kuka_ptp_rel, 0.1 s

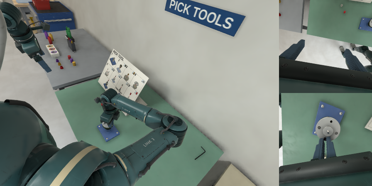R joints 77 31 -95 107 -104 82 -13, 398 -84 102, 0 0 -100, 100 2 0, 8. L joints 117 63 -88 122 99 -98 -155, 404 254 380, 30 2 -95, -54 -82 -19, 110. Torso joints 495. Base. Camera 29 -320 747, 71 20 -68, 37 -92 11

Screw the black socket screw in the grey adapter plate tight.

R: PTP_REL {A1 -1.02, A2 0.18, A3 1.09, A4 0.33, A5 -0.69, A6 0.75, A7 12.54}
R: GRIP(0.1)
